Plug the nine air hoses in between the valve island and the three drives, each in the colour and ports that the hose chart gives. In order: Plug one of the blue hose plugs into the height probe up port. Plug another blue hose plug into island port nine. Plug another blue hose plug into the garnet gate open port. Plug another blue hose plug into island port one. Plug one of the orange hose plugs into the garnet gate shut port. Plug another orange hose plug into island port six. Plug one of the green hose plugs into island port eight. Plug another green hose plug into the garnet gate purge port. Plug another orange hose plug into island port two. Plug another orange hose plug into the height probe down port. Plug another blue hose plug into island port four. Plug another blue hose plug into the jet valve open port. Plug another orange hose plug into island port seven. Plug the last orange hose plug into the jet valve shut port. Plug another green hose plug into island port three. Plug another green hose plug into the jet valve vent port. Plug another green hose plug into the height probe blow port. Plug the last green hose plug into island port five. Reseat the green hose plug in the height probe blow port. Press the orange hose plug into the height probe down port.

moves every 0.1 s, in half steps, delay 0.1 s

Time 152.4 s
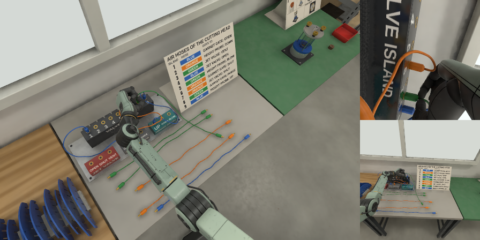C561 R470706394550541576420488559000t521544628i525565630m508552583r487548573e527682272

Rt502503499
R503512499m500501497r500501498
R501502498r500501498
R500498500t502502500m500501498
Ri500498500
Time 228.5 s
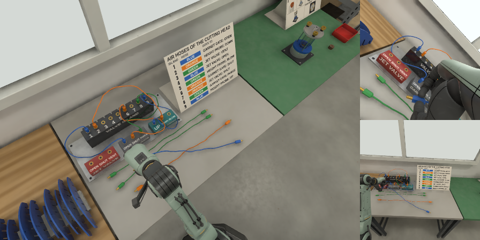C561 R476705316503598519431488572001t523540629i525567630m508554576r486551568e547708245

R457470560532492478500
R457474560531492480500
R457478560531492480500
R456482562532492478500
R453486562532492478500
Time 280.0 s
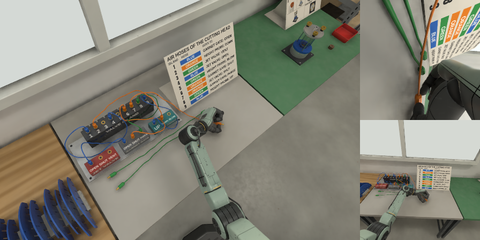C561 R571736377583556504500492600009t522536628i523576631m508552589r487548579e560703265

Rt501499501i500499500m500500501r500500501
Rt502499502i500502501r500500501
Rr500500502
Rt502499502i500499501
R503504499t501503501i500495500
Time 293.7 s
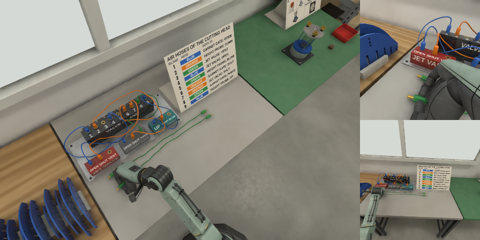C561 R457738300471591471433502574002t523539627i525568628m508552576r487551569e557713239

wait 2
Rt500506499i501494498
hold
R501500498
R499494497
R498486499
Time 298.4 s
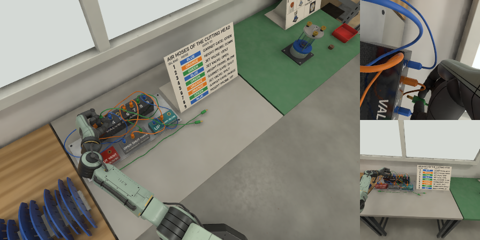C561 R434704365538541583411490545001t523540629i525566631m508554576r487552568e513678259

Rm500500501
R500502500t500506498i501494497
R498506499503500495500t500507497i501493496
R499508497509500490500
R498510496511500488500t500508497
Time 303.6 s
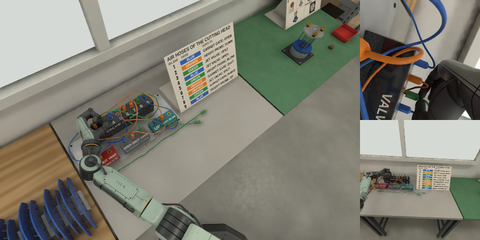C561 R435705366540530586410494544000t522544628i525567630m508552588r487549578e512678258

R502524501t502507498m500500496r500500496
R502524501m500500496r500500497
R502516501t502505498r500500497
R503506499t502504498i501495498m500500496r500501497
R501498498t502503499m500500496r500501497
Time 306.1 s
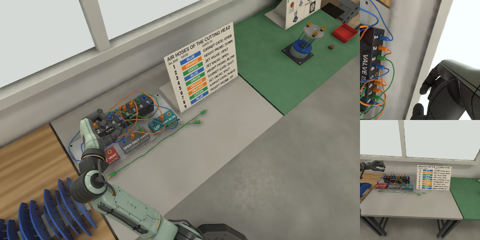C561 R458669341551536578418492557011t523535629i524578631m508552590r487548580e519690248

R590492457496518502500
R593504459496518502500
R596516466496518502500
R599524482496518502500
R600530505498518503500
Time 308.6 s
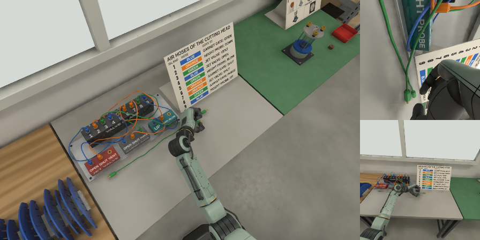C561 R544729377575556536461492592011t523535629i524578631m508552590r487548580e558707256

hold
R500500500
hold
R501502506499492502500
R502506511497478501500
R505512511500476500500
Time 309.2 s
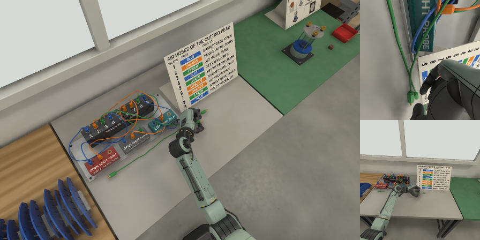C561 R544730378573556539458492591011t523535629i524578631m508552590r487548580e559708255

R506522506
R501526503
R500524500500498500500
R498516499
R501508498
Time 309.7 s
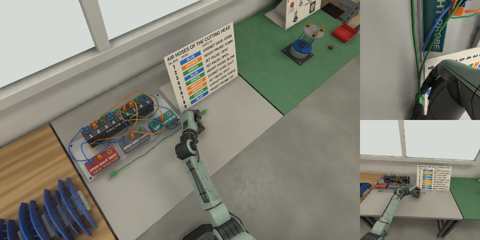C561 R544736380569556546449492585011t522535628i524578631m508552590r487548580e562710252

hold
R500508500
Ri500499500
hold
Rt501503501i500496500
Rt501504501i500495500
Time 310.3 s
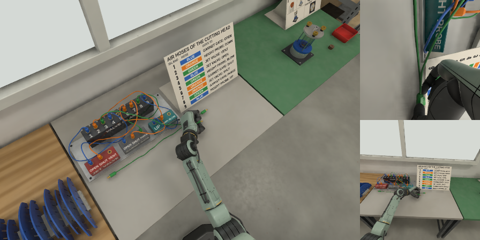C561 R544736380568556547448492585011t521535628i523578631m508552590r487548580e562710252

Ri501495500
R503508499i500499499
hold
Rt501502500
hold
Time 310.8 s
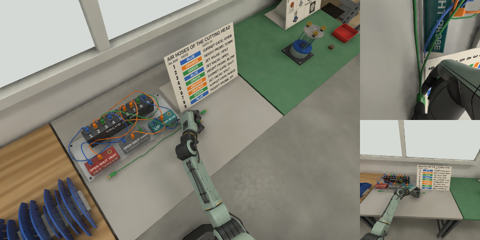C561 R544736380568556547448491585007t521539628i523578631m508552590r487548580e562710252

hold
Ri500499500
Rt501501500
Rt501502500
hold
hold
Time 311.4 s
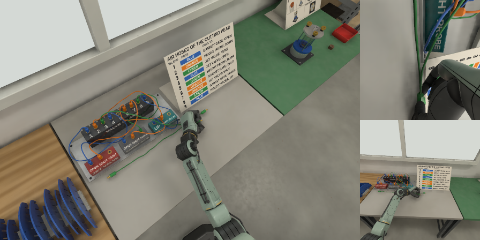C561 R544736380568556547448491585005t521541628i523578631m508552590r487548580e562710252

Rt501502500
hold
hold
Rt501502500
hold
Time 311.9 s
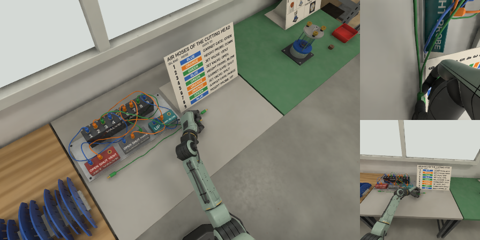C561 R544736380568556547448491585004t521542628i523578631m508552590r487548580e562710252

hold
Rt501502500
hold
hold
Rt501502500
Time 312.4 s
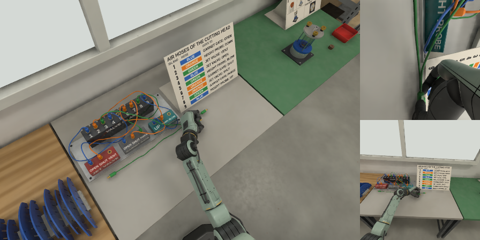C561 R544736380568556547448491585002t521544628i523578631m508552590r487548580e562710252

hold
hold
Rt501502500
hold
hold
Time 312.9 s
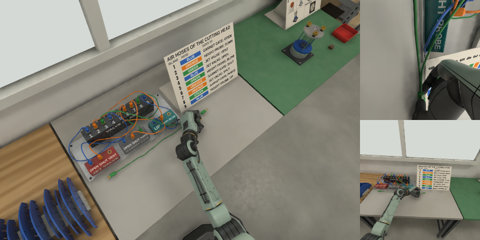C561 R544736380568556547448491585000t521546628i523578631m508552590r487548580e562710252

Rt501502500
hold
Rt501498500
R501508498t502500499i501496499m500500499r500500499
Rt502503497i501493497m500499496r500500496
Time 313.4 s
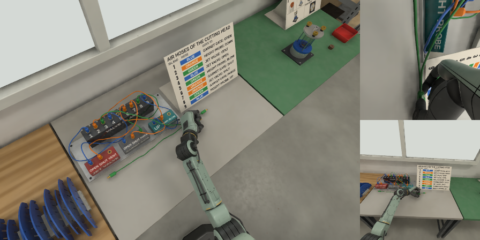C561 R544736380568556547448491585000t521546628i523578631m508552590r487548580e562710252

Rt502505497i502492497
Rm500500496r500500496
R501508498m500500496r500500497
Rm500500496r500500497
Rm500500496r500501497
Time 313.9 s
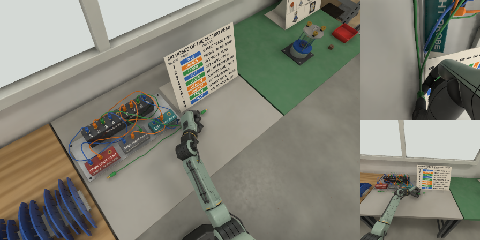C561 R544736380568556547449491585000t522547627i524576630m508552584r487548574e562710252

Rm500500496r500501497
Rm500500496r500501497
Rm500500496r500501497
R502506497m500501497r500501497
Rr500501498
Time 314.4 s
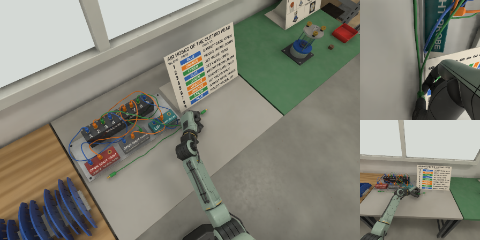C561 R544736380568556547449491585000t522547627i524576630m508552577r487550569e562710252

Rm500502499r500502499
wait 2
R501506498t501502499i501495498m500500502r500499501
Rt500495500i500498499m500499506r500498505
R501502498t500489502i500501501m500499508r500496509
R501500498t500488502i500502501m500500507r500497509
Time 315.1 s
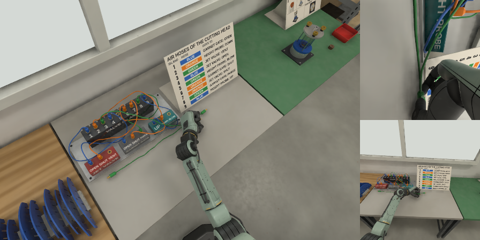C561 R544736380568556547449491585001t522545627i524576630m508553580r487550571e562710252

R500490500t500489502i500502501m500500507r500499507
R500480500t500492501i499502500m500499506
R499474502500512500500t500498500
R496476499500526500500t500501500m500500502
R493484500500524500500i500499500
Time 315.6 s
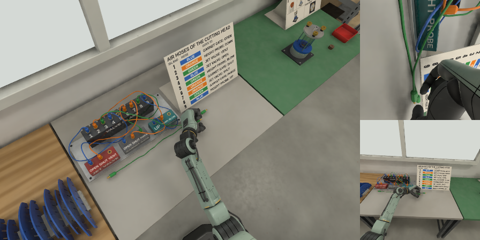C561 R544732380571556542454492588014t522532629i523579631m508552589r487548579e561709254

Ri500499500
R500498500t500501500
hold
hold
hold
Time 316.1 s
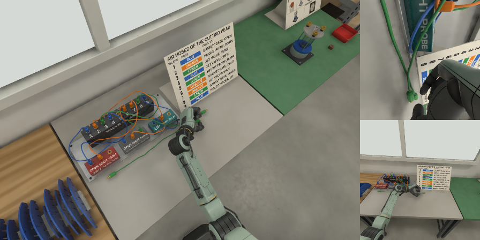C561 R544730379574556537461492592012t522534629i523578631m508552590r487548579e558707257

R500476500496498502500t500502500i500497500
R502450501496498507500t500504500i501495500
R507440504489494517500t500504500i501495500
R510440507483490525500t500503500i501495500
R509442508481488528500t500502500i500495500
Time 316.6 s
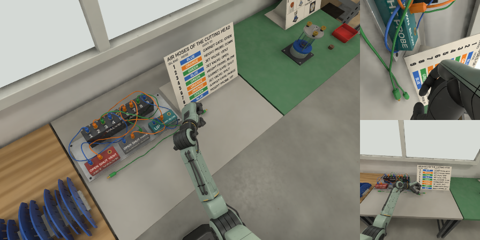C561 R544720380567565535458494591006t522538629i524573631m508553590r487548579e558706259

R508448510480488530500t500502500i500495500
R509452508480488530500t500502500
R510458507482488531500t500503500
R512480511482488531500t500504500
R515508513480488530500t500505500
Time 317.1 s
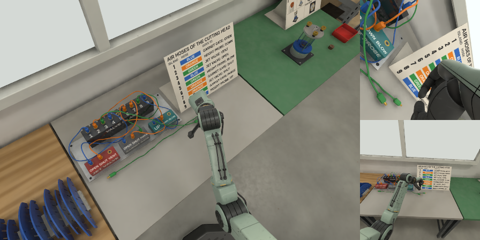C561 R545708382539588528447497585000t522542629i524568631m508553590r487548579e564700272

R514530512480488530500t500502499i500497499m500500499
R510544509480488530500i500499500m499500500
R509550508480488530500t500501500m499500500
R508554506482488531500t500501500m500500501
R508560506482488531500
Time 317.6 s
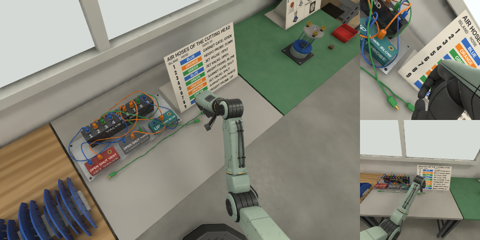C561 R546719383514598515439497579000t522545629i525567631m507552589r487548579e572697277

R506562506484490528500
R504556505489494519500
R503548502494496508500
R503540499
R501530498
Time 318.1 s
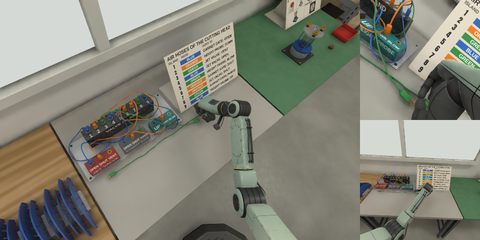C561 R547733384496600504434495575000t522545629i525567631m508552590r487548579e578696279

R501524498
R499516502
R497510501
hold
R497502505
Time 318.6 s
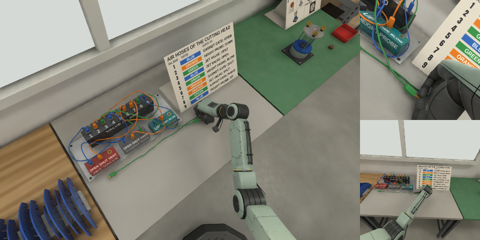C561 R547738384496600504434494575000t522545628i525567631m508552590r487548579e578696278

R494502513i500501500
R492502516
R493504517
R494502516
R493502517
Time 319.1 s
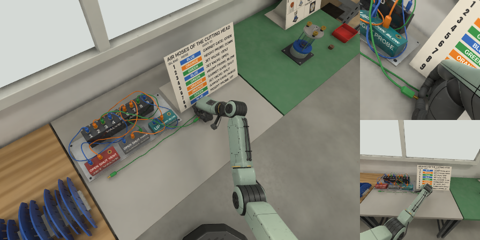C561 R545738388496600504434495575000t522545628i525567630m508552590r487548579e577694281

R492502516
R493502514t500500501i500501502
R492502516i499501502
R492500516
R495498511i499502501
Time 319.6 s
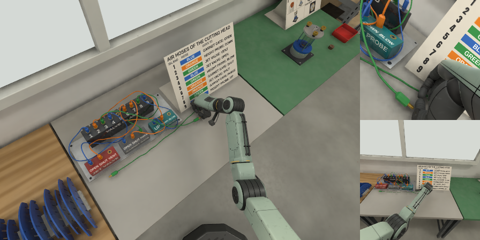C561 R543738392496600504434495575000t522545629i525567631m508552590r487548579e576690285

R497494505
R497480501
R498466499
R499464497i500499499
R499468497
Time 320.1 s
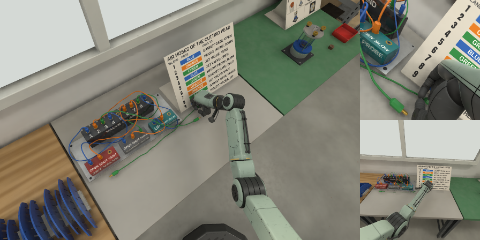C561 R542733393496600504434494575000t522545629i524569632m508552590r487548579e576689287

R500480500
hold
hold
R498492492502502497500t500498500i500501500
R497484483506504492500t500495500i500505500
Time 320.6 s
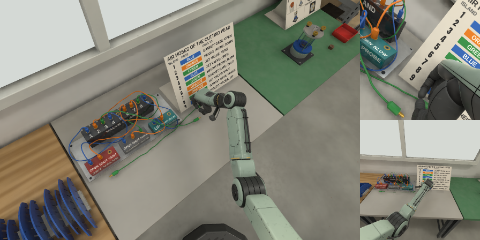C561 R542728392497600505435495576000t522545629i524568631m508552590r487548579e576689286

R496490481511506483500t500492500i499508500
R497498483517508475500t500491501i499509500
R496502485519510472500t500493500
R496502488519512472500
R495504489519512472500t500499499
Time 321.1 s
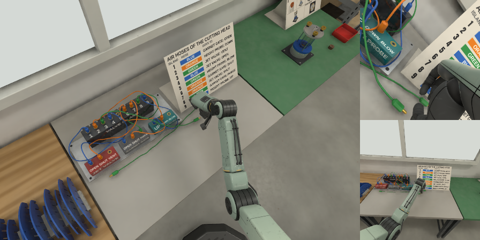C561 R543727388520596519440496580011t522535629i524578631m508552590r487548579e570698276

R496504488519510472500
R496502488520510470500
R496502488520510470500
R495502489519510472500
R495502489519512472500
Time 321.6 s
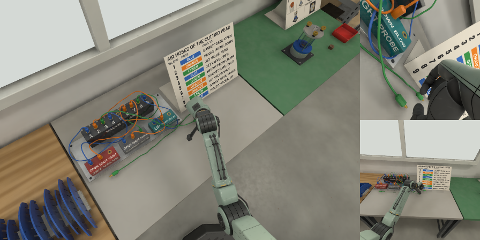C561 R543727386546582532448496585011t522535629i524578631m508552590r487548579e564703266

R495504489520512470500
R495506487518510469500
R495504487517510471500
R494506484518510473500
R494516484513506480500
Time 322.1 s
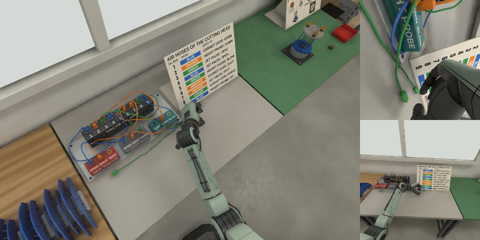C561 R543727383569560539456493589011t522535629i524578631m508552590r487548579e559706259

R496524485507502490500
R498516492
R501506498
hold
hold
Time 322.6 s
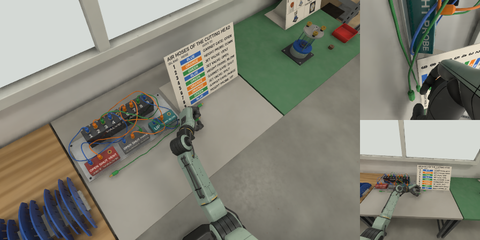C561 R543731381572556540456492589011t522535629i524578631m508552590r487548579e558707257

R500500500500486500500
R501500503500472500500
R502500504500466500500
R502500504500464500500
R499502504500464500500
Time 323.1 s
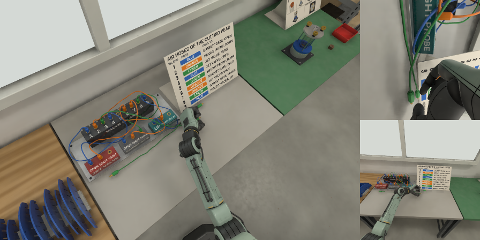C561 R542731382563556554439493579011t522535629i524578631m508552590r487548579e563710253

R501500506500468500500
R502498504502480501500
hold
hold
hold
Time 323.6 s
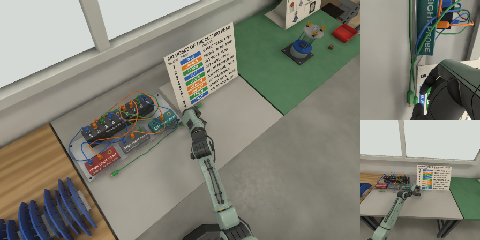C561 R542730383551556566425492565011t522535629i524578631m508552590r487548579e568712249

R499516502
R499528504
R498530503
R499522502
R501512498
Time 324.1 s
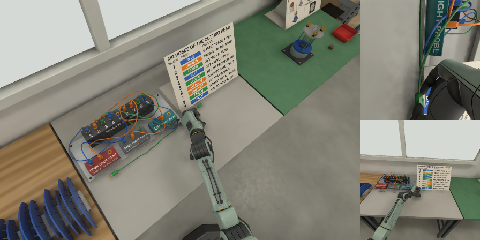C561 R541736384551556565425492566011t522535629i524578631m508552590r487548579e568712249

R501508498497500501500
hold
Rt503498501
Rt502501501i500498500
Rt502504501i500495500
hold
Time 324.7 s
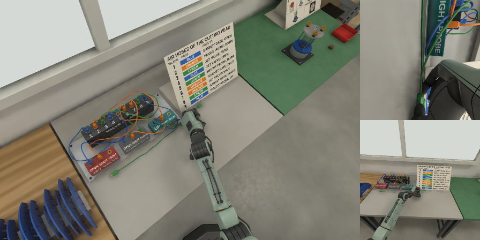C561 R542736384551556565425492566011t520535628i524578631m508552590r487548579e568712250

Ri501495500
R502508501i501494500
Rt502502500
Ri501494500
Rt501498500i500497499
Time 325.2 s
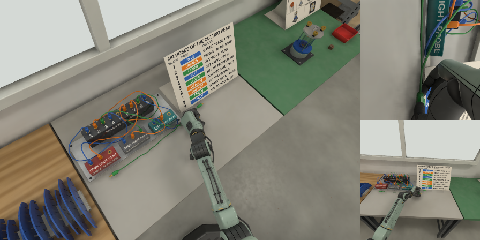C561 R541736384551556565425492566004t521539629i524572631m508552590r487548579e568712250

Rt501501499i500497498m500500499
Rt501504498i501495497m500500496r500500497
Rt502507497i502493496r500500496
Ri501493497m500500496
Rt502507498m500500496r500500497
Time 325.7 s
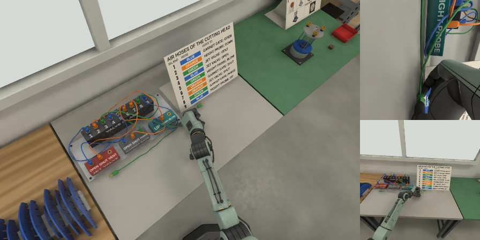C561 R542736384551556565425492566002t521540628i525569630m508553587r487549577e568712250

R501508498i501493498m500500496r500500497
R501502498m500500496r500500497
R501496498m500500496r500501497
R500488500m500500496r500501497
R500476500t501505497i500496498m500500496r500501497
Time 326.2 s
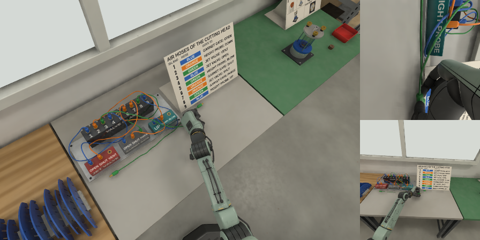C561 R542736384551556565425492566001t522540629i525568630m508553581r487549572e568712250

R500466500t501503498i500498499m500501497r500501497
R500464500m500501499r500501498
R500478500r500501500
Rm500500501
hold
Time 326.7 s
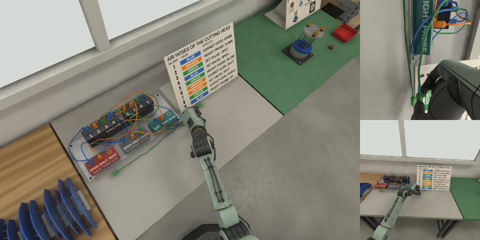C561 R542729384551556565425493566002t522540628i524569630m508554577r487551569e568711251

R500498500
R500494500i500497499m500500501
R497476501
R492454497496500502500m500500499
R480436491490498508500m500500499r500500499
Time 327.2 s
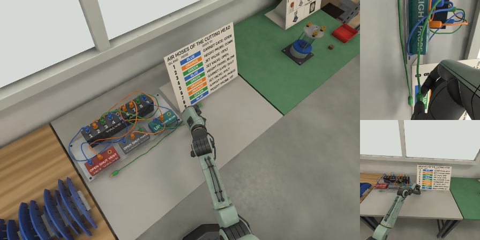C561 R541725384551557565425493566002t522540628i524569631m508553578r487551569e567711251

R467426485485496512500t501505498i501496498
R456420480478496514500t500506498i501495498m500500499r500501499
R446422473474496517500i501494498
R432434469470494519500t501507497r500501499
R424448466469492520500t501508496i501493497
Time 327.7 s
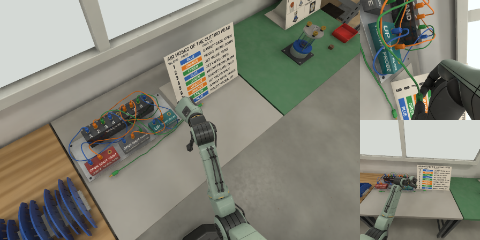C561 R527704377538575553423495563002t521540629i524568631m508553576r487552568e560704264

R423460465469492520500t502509496m500501499
R423472465469494520500
R423482465469494520500t502510496i502491496
R424490463469494520500
R424494463469492520500
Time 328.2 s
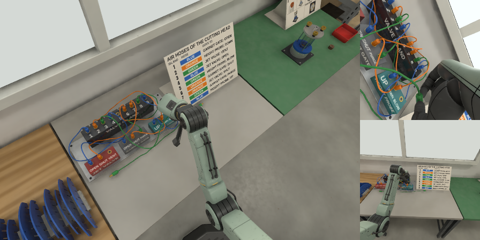C561 R507698367522591534420497559002t521540629i525568631m508554576r487552568e553696272

R425496464469492520500
R426498467469494520500
R428500468469494520500
R427500465469492520500
R427498465471492521500
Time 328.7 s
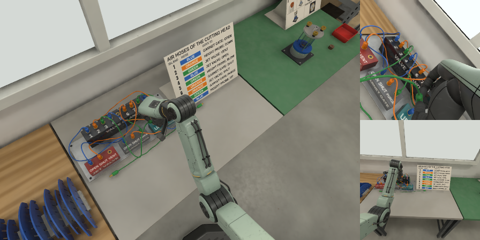C561 R485697356503600507416498555002t521540629i525568631m508554576r487552568e547689278

R426498467470494523500
R426500467470494523500
R424504466471492521500
R422508462471494521500
R420516458472494520500
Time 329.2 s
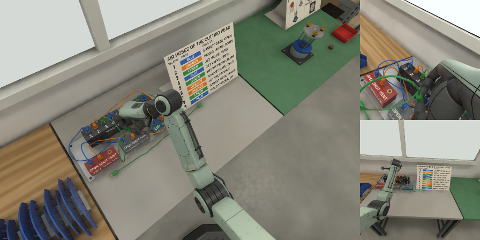C561 R464697345484597479413497549002t521540629i525568631m508554576r487552568e542683281

R420528458472494520500
R427544465475496519500
R440558474479496517500
R462564481484498513500
R481562489488500511500
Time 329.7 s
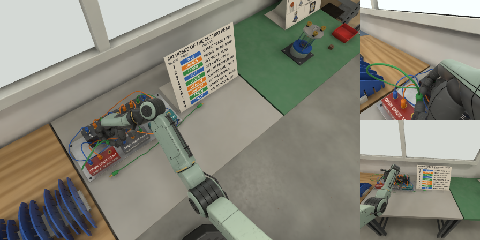C561 R444707334472585456411494545002t521540629i525568631m508554576r487552568e537680281

R492556494493500507500
R497548501498500503500
R499528502
R502510501
Rt502509497
